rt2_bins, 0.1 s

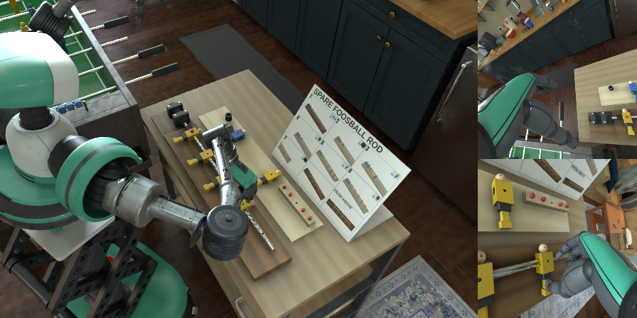R 357 -367 873, -33 1 -94, 38 -91 -15, 28, tips 15 18 124, 14 77 125, 7 44 74, -10 40 66, -21 39 60. L 509 65 1269, 0 0 -100, -100 0 0, 96, tips 15 12 123, 21 -106 124, 4 -106 125, -13 -107 122, -28 -104 102. Base. Camera -204 -790 1890, 51 39 -77, 60 -80 0

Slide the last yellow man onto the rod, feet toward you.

0 134 128 128 129 125 157 182 128 128 128 128 128 128 128 128 128 128 128 128 128 128 128 128 128 128 128 128 128 0 128 128 128 128 128 128 128 128 128 128 128 128 128 128 128 128 128 128
